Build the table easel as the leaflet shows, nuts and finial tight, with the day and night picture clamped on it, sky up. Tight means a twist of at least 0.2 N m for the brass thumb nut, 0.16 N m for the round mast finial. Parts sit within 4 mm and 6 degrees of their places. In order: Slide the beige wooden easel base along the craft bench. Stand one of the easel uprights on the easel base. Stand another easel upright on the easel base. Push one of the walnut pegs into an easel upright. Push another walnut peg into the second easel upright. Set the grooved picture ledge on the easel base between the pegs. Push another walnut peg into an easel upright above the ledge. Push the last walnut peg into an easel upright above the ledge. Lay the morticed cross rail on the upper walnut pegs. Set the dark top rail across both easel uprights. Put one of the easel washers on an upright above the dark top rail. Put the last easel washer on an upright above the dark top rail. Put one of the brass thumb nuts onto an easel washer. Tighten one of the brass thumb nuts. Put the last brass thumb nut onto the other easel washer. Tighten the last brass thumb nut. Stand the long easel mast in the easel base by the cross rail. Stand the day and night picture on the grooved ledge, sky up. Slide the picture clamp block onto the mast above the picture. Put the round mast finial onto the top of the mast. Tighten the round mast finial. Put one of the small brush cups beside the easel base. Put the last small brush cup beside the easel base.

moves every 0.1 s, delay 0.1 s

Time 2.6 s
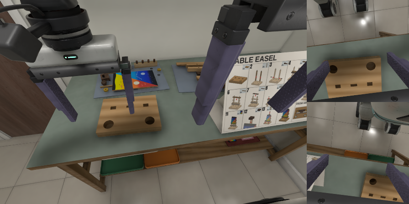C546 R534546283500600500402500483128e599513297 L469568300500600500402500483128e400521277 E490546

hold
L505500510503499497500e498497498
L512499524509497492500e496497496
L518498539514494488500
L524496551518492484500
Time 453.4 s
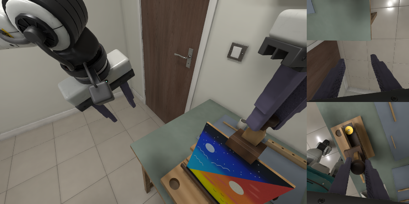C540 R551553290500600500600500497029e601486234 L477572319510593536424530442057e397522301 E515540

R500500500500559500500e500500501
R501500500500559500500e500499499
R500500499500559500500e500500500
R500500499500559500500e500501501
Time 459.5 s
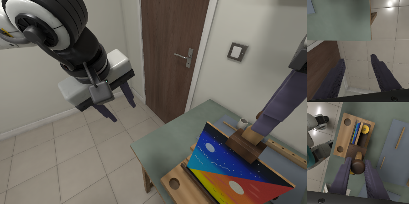C540 R551553290500600500579500561028e605490238 L477572319510593536424530442057e397522301 E515540

R500500500500559500500e493490493
R500500500500558500500e497496497
R500500499500558500500e500500500
R500500499500558500500e499499499
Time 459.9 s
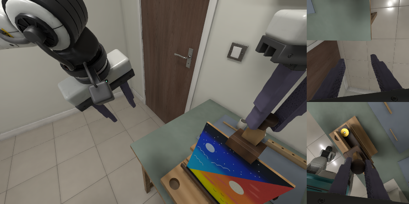C540 R551553290500600500597500477028e602486234 L477572319510593536424530442057e397522301 E515540

R500500499500558500500e499499500
R500500499500559500500e500501501
R500500500499559500500e500500501
R500500500499559500500e497498499
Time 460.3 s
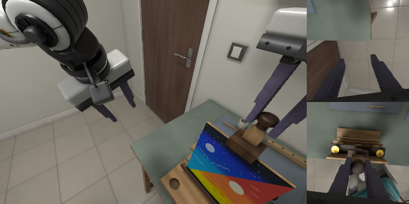C540 R551553290500600500543500410028e602486234 L477572319510593536424530442057e397522301 E515540

R499500500500555500515e498499499
R499500499500534500510
hold
R500500500
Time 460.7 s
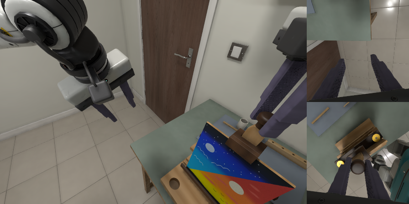C540 R551553289500600500481500402040e601485233 L477572319510593536424530442057e397522301 E515540

R500500500500500500500
hold
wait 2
R500500500500476500500
R501500500500452500500
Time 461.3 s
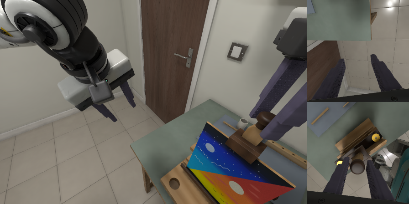C540 R551553289500600500480500402038e601485233 L477572319510593536424530442057e397522301 E515540

R502501501500444500500
R501500501500444500500
R500500501500444500500e507513512
R500500500500443500500
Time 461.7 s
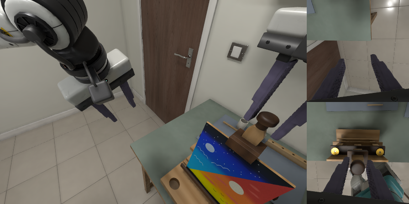C540 R551553290500600500556500417038e606492239 L477572319510593536424530442057e396522301 E515540

R500500500500443500500
R500500501500444500500
R500500501500444500500e504512510
R499500500500444500500
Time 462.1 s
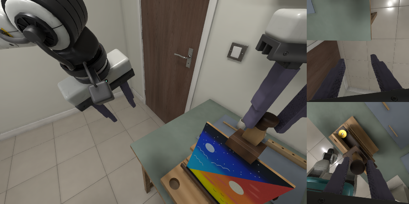C540 R551553290500600500599500488038e609499244 L477572319510593536424530442057e396522301 E515540

R499500500500444500500
R500501501500444500500e503512510
R500501501500443500500
R499500499500443500500
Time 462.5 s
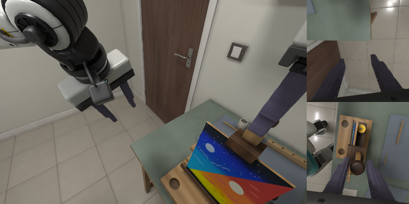C540 R551553290500600500574500567038e611504248 L477572319510593536424530442057e397522301 E515540

R499500500500444500500e500504503
R500500500500444500500e499499499
R500500499500444500500e500499499
R500500499500443500500e500501501
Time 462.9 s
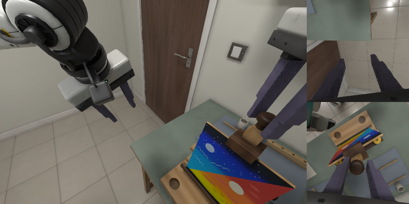C540 R551553290500600500497500600038e611507250 L477572319510593536424530442057e397522301 E515540

R500500500500443500500e500501501
R500500500500444500500e499499500
R500500500500444500500e500500500
R500500499500447500462e500501501
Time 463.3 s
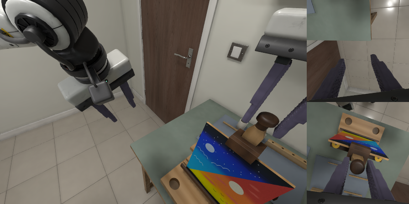C540 R551553290500600500422500563038e611507250 L477572319510593536424530442057e397522301 E515540

R500500499500467500500
hold
hold
hold
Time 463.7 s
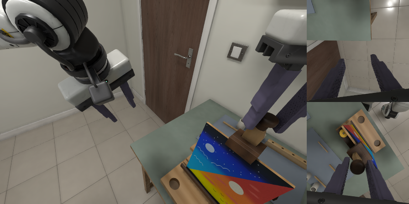C540 R551553290499600500401499517029e612508251 L477572319510593536424530442057e397522301 E515540

hold
hold
hold
R500500500500523500500
R500500501500546500500e497487492
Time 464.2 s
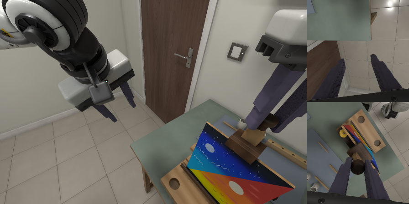C540 R551553290500600500402499522028e612508251 L477572319510593536424530442057e397523301 E515540

R500500501500554500500
R500500500500554500500
R500500500500554500500e495486490
R500500500499555500500
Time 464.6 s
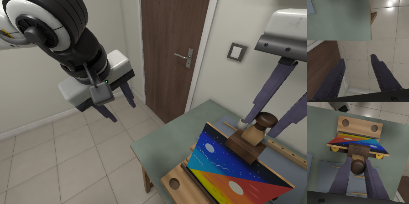C540 R551553290500600501449499586028e611503247 L477573319510593536424530442057e397523301 E515540

R500500500499555500500
R500500501500554500500e494485490
R500500501500554500500
R500500500500555500500
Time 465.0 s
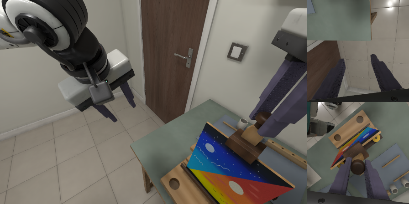C540 R551553290500600500529500596028e608497243 L477572320510593536424530442057e396523301 E515540

R500500500500555500500e491486489
R500500500500555500500
R500500500500555500500e490485488
R501500500500554500500
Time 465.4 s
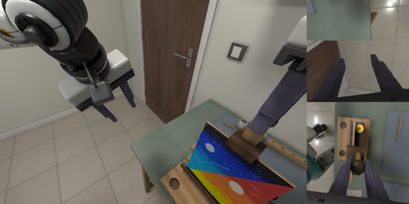C540 R551553290500600500591500542028e605491238 L477572319510593536424530442057e397522301 E515540

R501500500500554500500e494492494
R500500500500554500500e498498498
R500500500500555500500e499499499
R500500499500555500500e500499499
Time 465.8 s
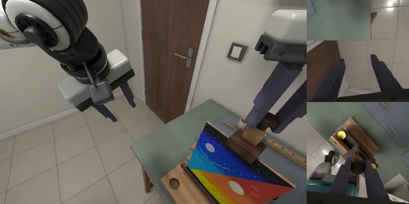C540 R551553290500600500593500462028e602487235 L477572319510593536424530442057e397522301 E515540

R500500499500555500500e500499499
R500500500500552500500
R500500500500533500500e497497498
R500500500500512500500
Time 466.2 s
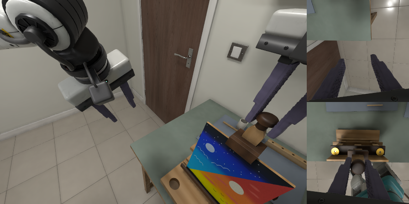C540 R551553290500600500541500409029e601486234 L477572319510593536424530442057e397522301 E515540

hold
hold
R500500500500521500500e502502501
R500500500500539500500e504505503
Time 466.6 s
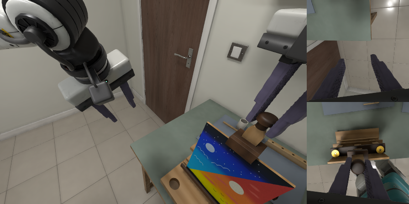C540 R551553290500600500533500406028e602486234 L477572319510593536424530442057e397522301 E515540

R500500500500529500500
R500500500500511500500
hold
hold
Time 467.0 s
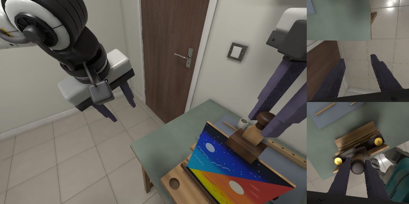C540 R551553290500600500500500400029e602487235 L477572319510593536424530442057e397522301 E515540

R500500499500522500500
R500500499500540500500
R500500500500529500500
R500500500
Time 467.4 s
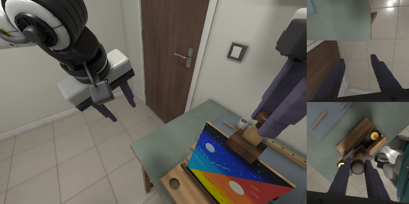C540 R551553290500600500466500406029e600484233 L477572320510593536424530442057e397522301 E515540

hold
R500500500500501500500
R500500500500501500515
R500500500500501500509
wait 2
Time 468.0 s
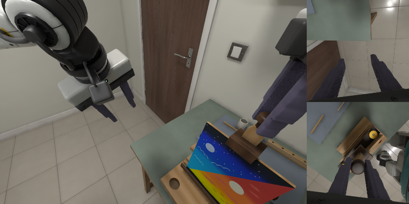C540 R551553290500600500463500407029e600484232 L477572319510593536424530442057e397522301 E515540

hold
hold
hold
hold
R500500500500480500500
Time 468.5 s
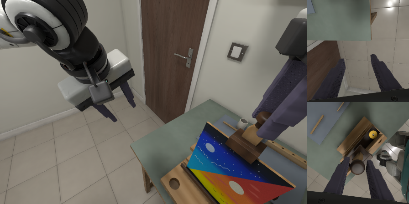C540 R551553290500600500462500408038e600484232 L477572319510593536424530442057e397522301 E515540

R500500500500460500500
R501500500500453500500
R501500500500453500500
R500500500500453500500
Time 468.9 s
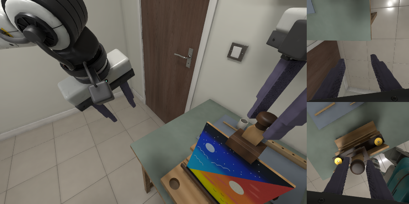C540 R551553290500600500509500400038e603488236 L477572319510593536424530442057e397522301 E515540

R500500500500456500462
R500500501500472500500
hold
hold
